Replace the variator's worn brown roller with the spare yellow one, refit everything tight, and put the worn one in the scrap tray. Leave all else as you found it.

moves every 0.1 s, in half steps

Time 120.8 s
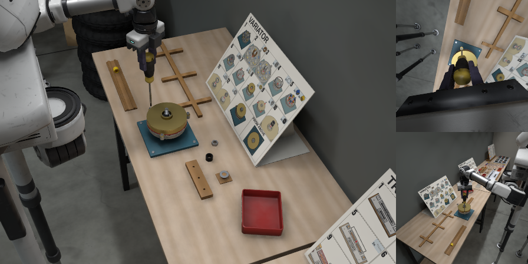C546 R469722536500600500568500573031e381681520

R503502500500618500500e504500502
R504502502500618500500e504500502
R503502500500618500500e502492499
R503504497500612500500e503504503
R500512497500572500500
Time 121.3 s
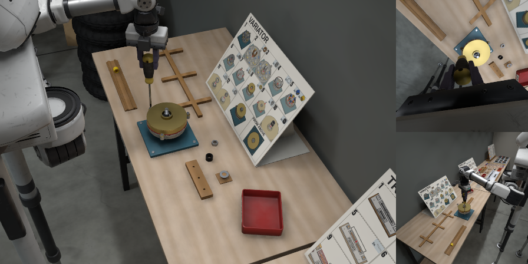C546 R470723536500600500598500479031e382682520

R500518500
R500514500
hold
hold
hold
R500502500
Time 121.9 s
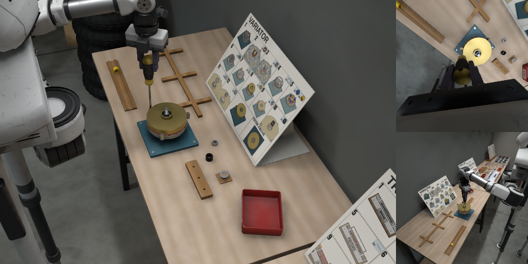C546 R469724536500600500597500474031e382683521

R498494501
R500492503
hold
R501502502
R501508502
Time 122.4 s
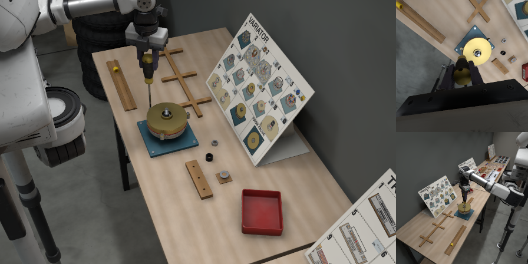C546 R469724536500600500597500475031e382683521

R501510502
R500508500500502500500
hold
hold
R499502498500450500500
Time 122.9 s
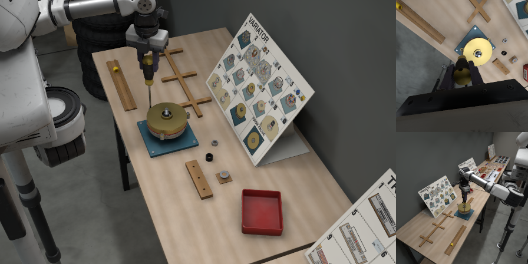C546 R469725536500600500597500474031e382684521

R499502498500402500500
R497504500500382500500
R497504500499382498500e494454478
R497504500499382498500e496468483
R499504498499382498500e496490493
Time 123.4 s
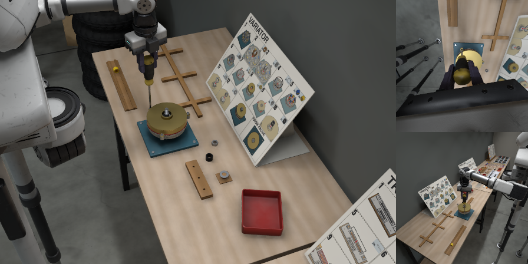C546 R468725536499600500574500567031e381674517

R499504498499382498500e496502498
R500504497499380498500e496500498
R500504497500380497500e497500497
R500504494500382497500e495502497
R500504494500382497500e493512501
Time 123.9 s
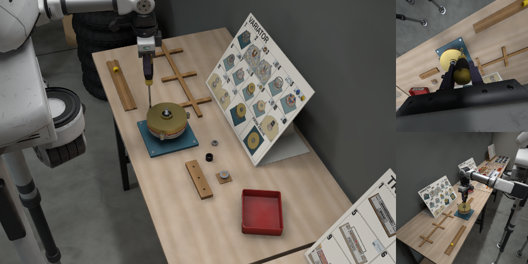C546 R468725535499600500475500597031e380673516

R502504496500380497500e496502498
R502504499499380498500e498506501
R502502499499382498500e500500500
R504502499502382499500e498510504
R504502499502380499500e502496499
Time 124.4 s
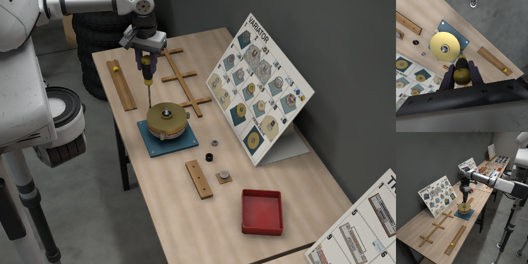C546 R468725534500600500403500523031e380673516

R504504499502380499500e501504502
R504504502502382499500e501502502
R504504502500382500500e504506505
R505504503500380500500e503490497
R504504502500380500500e503498500
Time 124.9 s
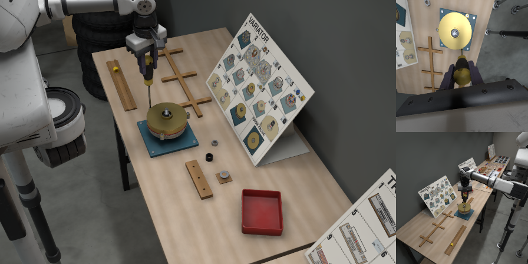C546 R469725534500600500435500424031e381672516

R503502503502390499500e503492497
R503490500500430500500
R502480499500480500500e503504503
R499480498500544500500e500532516
R496492498500594500500e499546520
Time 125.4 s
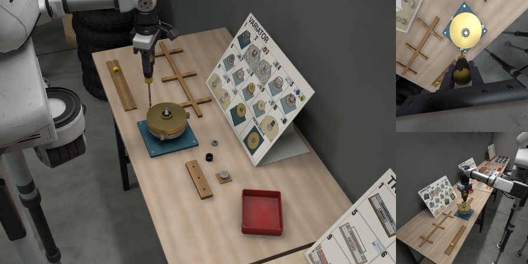C546 R469722534500600500469500405031e381674517

R497500500500616500500e501548520
R497502500500618500500e502538514
R497500500500618500500e498514504
R496498501502618499500e497504500
R496498501502618499500e497498497
